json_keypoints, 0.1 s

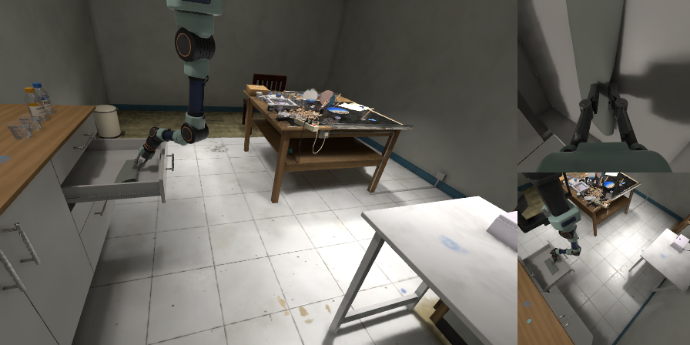R 328 -229 643, 56 2 -83, -83 -2 -56, 17. Base. Camera 35 1060 1368, -27 -82 -51, -96 25 11
{"arm": {"points": [260.4, -231.2, 742.2, 343.1, -228.3, 653.4, 312.7, -229.2, 632.7]}, "base": [0.0, 0.0, 0.000]}

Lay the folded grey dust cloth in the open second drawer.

{"arm": {"points": [261.4, -231.4, 742.7, 346.1, -228.7, 655.2, 311.0, -229.7, 631.4]}, "base": [-0.1, 0.0, 0.000]}
